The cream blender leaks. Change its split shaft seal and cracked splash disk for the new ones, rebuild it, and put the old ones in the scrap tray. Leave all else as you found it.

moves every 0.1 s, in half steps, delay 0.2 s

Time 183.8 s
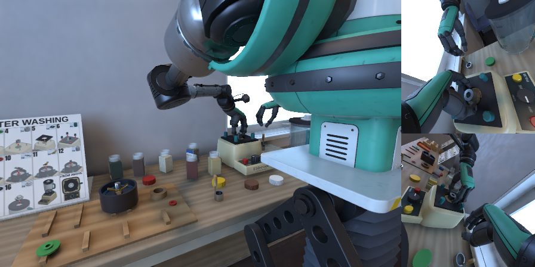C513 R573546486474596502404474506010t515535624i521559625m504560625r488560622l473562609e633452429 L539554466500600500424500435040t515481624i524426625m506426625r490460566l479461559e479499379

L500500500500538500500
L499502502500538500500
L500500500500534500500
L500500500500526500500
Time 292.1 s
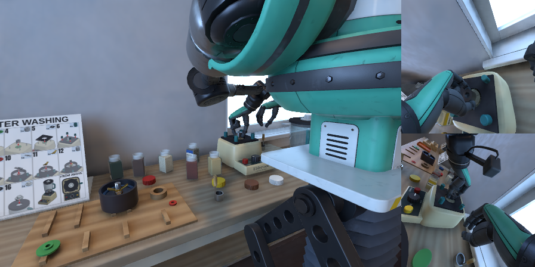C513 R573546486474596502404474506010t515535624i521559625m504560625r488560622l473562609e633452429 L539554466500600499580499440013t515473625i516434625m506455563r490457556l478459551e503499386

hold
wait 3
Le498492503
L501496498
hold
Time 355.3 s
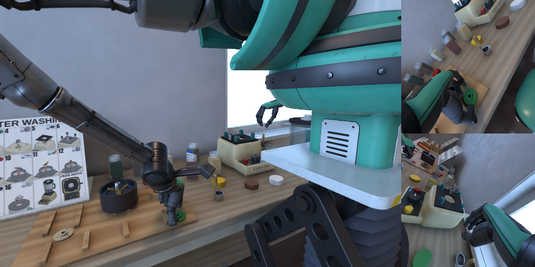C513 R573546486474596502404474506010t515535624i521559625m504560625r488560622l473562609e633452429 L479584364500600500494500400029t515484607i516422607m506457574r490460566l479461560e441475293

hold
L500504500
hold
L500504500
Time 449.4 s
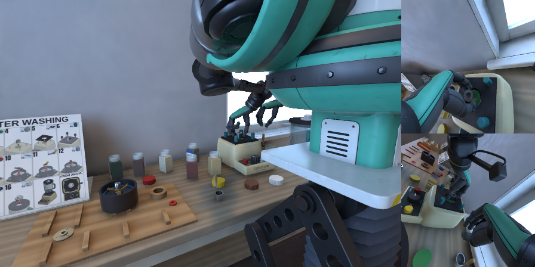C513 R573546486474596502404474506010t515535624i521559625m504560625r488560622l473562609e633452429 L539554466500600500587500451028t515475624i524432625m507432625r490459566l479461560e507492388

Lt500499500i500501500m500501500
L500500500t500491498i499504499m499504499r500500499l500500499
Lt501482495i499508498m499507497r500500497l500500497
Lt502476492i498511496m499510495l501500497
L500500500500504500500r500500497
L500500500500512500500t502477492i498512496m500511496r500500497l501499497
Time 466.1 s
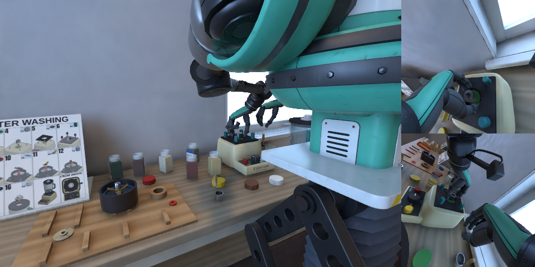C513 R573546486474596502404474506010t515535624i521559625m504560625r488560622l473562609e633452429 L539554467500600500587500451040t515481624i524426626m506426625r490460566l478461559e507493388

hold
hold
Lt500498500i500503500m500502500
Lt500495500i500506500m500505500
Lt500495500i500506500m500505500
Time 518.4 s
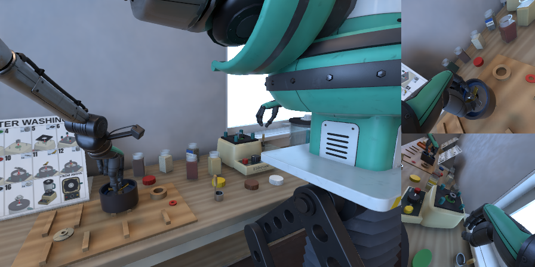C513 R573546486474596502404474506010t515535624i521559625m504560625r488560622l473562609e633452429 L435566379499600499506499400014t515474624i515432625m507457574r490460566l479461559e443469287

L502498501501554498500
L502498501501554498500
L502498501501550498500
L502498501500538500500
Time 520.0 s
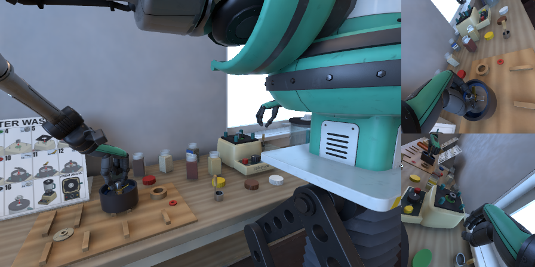C513 R573546486474596502404474506010t515535624i521559625m504560625r488560622l473562609e633452429 L435566380499600500448499414008t515472625i516441626m507457574r490460566l479461559e441473293

Lt501486496i502511495m500500497r500500497
Lm500500497r500500497l501500497
L500500500t500489497i501510497m500500497r500500497l501500498
L500502500t500494498i501507498m500500497r500500497l500500498
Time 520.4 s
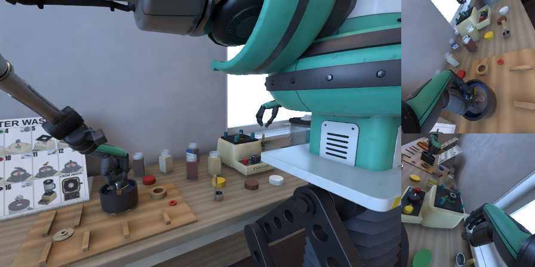C513 R573546486474596502404474506010t515535624i521559625m504560625r488560622l473562609e633452429 L435566379499600500448499414004t516468624i516442625m507457571r490460563l479461557e441473293

Lt500494499m500500497r500500497l500500498
Lt500493499m500500497r500500497l500500498
Lt501491498i501508497m500500497l500499498
Lt501489497i501510497m500500497r500499498l500499498
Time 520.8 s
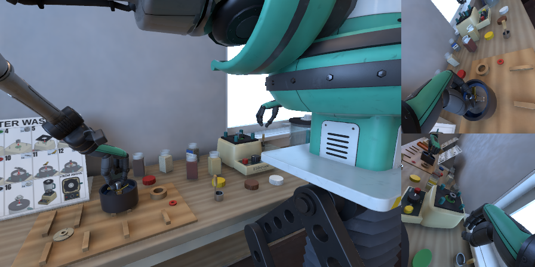C513 R573546486474596502404474506010t515535624i521559625m504560625r488560622l473562609e633452429 L435566380499600500449499414004t515469624i516442625m507457568r491460560l479461554e441473293

L500504500500498500500t501488496i502511496m500500497
L500502500500494500500t501487496i502513496m500499498r499499498l500499499
L501502498500484500500t501486496i502514495m500499498l500499499
L501502498500472500500r500499499
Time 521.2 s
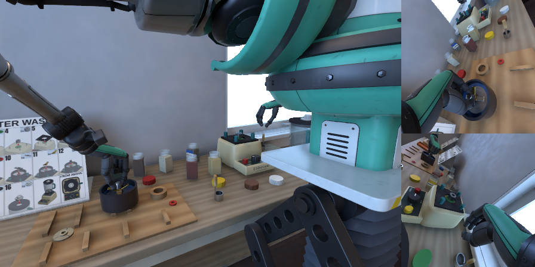C513 R573546486474596502404474506010t515535624i521559625m504560625r488560622l473562609e633452429 L435566380499600500450499413004t515468624i517442625m507456564r490459558l479459552e441473293

L501500498500462500500t502487496i502513495m500499499l500499499
L501500498500458500500t502486496i502514495r500498499
L498502499500458500500
L498502499500458500500
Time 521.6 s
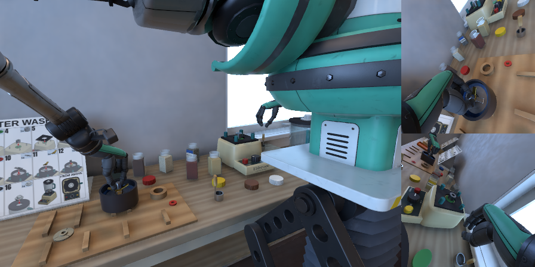C513 R573546486474596502404474506010t515535624i521559625m504560625r488560622l473562609e633452429 L435566379499600499472499404004t515468624i517442625m507455563r490458556l478458551e442471290

L501502498500456500500
L501502498500456500500
L501500498500458500500
L500502500500458500500
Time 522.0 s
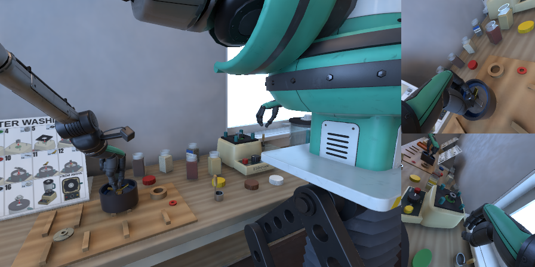C513 R573546486474596502404474506010t515535624i521559625m504560625r488560622l473562609e633452429 L435566379499600499501499400004t514468624i516442625m507455563r490457556l478458551e443469288

L500502500500456500500
L500502500500456500500
L500500500500456500500t504486496
L500502500500456500500
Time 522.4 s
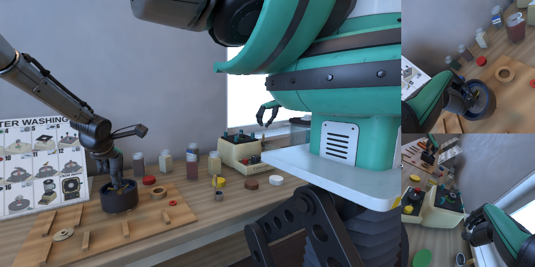C513 R573546486474596502404474506010t515535624i521559625m504560625r488560622l473562609e633452429 L435566379500600499530499405004t514467624i516442625m507455563r490457556l478458551e443469287

L500502500500456500500
L500502500500456500500
L500502500499458502500
L500502500499458502500
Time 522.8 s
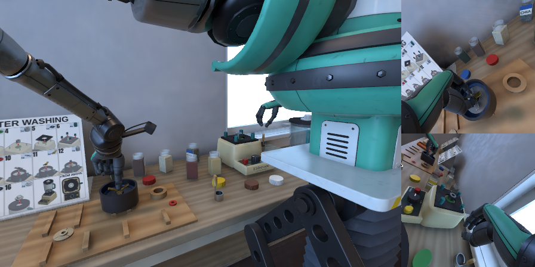C513 R573546486474596502404474506010t515535624i521559625m504560625r488560622l473562609e633452429 L435566380500600500557500418004t515468624i516443625m507455563r490457556l478458551e443471288

L500502500500456500500
L500502500500456500500
L500500500500456500500
L500502500500456500500
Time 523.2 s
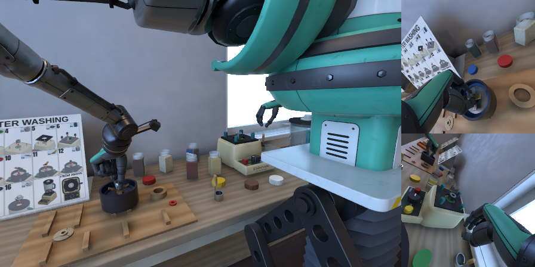C513 R573546486474596502404474506010t515535624i521559625m504560625r488560622l473562609e633452429 L435566380500600500579500439004t516468624i516443625m507455563r490457556l478458551e441473292

L500502500498456499500
L500502500497458501500
L500502500497458501500
L500502500498458499500
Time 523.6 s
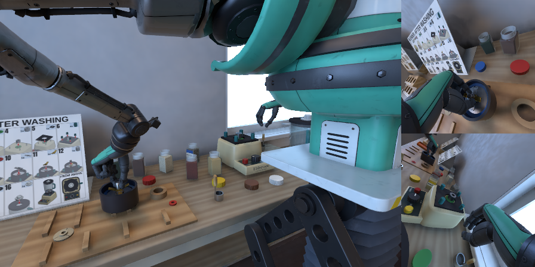C513 R573546486474596502404474506010t515535624i521559625m504560625r488560622l473562609e633452429 L435566380500600500593501464004t516468624i516443625m507455563r490457556l478458551e439476298

L500502500498464499500
L500502500500476500500
L500502500499486502500
hold
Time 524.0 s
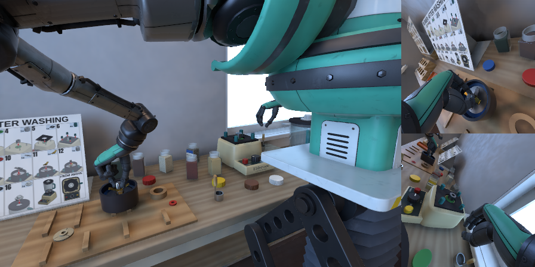C513 R573546486474596502404474506010t515535624i521559625m504560625r488560622l473562609e633452429 L435566380500600501599501488004t516468624i516443625m507455563r490457556l478458551e438479303

L499502497498498499500
hold
hold
L500502500
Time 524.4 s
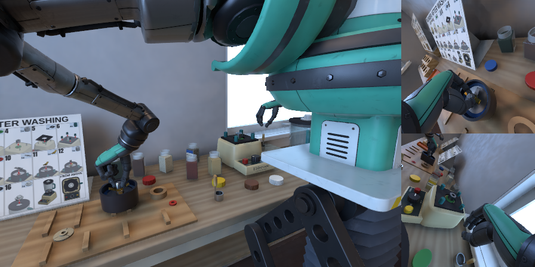C513 R573546486474596502404474506010t515535624i521559625m504560625r488560622l473562609e633452429 L435566380499600500600501491004t516468624i516443625m507455563r490457556l478458551e438480304

hold
L500500500500500500500t501489497i501510497
Lt500496499i500503499
Lt500501500i500499500
Lt500501500
Lt500502500i500498500
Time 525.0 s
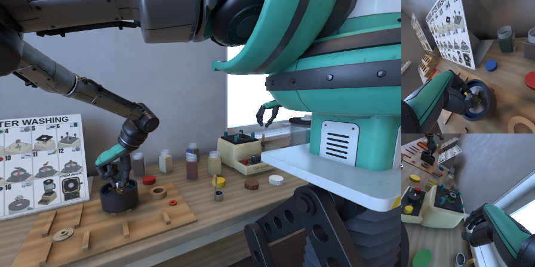C513 R573546486474596502404474506010t515535624i521559625m504560625r488560622l473562609e633452429 L435566380499600500600501491005t516468624i516442626m507455563r490457556l478458551e438480304

Lt500502500i500498500
Lt500506500i499492500m500500502r500501501l500501501
Li499490500m500499504r500501502l500500503
Lt500504500i499490500m500501505r500502506l500501504
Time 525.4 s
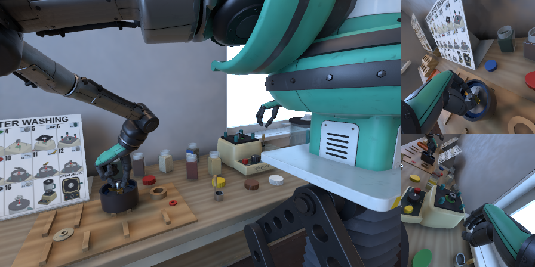C513 R573546486474596502404474506010t515535624i521559625m504560625r488560622l473562609e633452429 L435566380499600500600501491010t516472625i516440625m507455563r490457556l478458551e438480304

Lt499500500i499492500m499502507r500501504l501502506
Lt499498500i499498500
L500500500500508500500i500502500m500501504r500502503l500500502
L500500500500516500500t500499500i500503500m500500502r500502503l500500502
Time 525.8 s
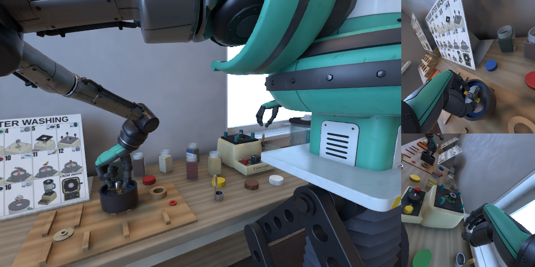C513 R573546486474596502404474506010t515535624i521559625m504560625r488560622l473562609e633452429 L435566380499600500600501491017t515475625i515429625m506456571r490459561l479460557e438480304

L501500498500530500500m500500502r500501503
L501500498500542500500m500500502
L501498498500550500500i500501500r500499501
L500498500500554500500r500499501l501501501
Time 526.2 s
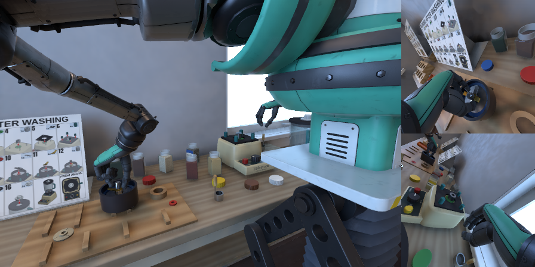C513 R573546486474596502404474506010t515535624i521559625m504560625r488560622l473562609e633452429 L435567380499600500596501472014t515474625i515432625m506457573r490461565l478460559e439478300

L500498500500554500500
L501500498500556500500
L501498498500554500500
L500498500500554500500
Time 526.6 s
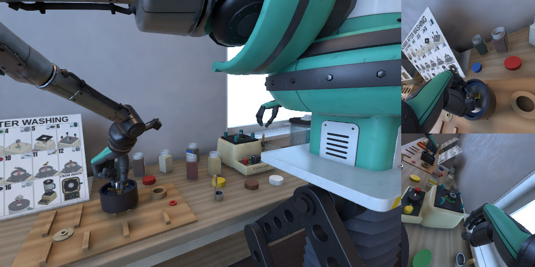C513 R573546486474596502404474506010t515535624i521559625m504560625r488560622l473562609e633452429 L435566380499600499578500438014t515474625i515432625m506457574r490460566l479461560e441473292

L500498500501554498500
L501500498499554497500
L501498498501554498500
L500498500500554500500
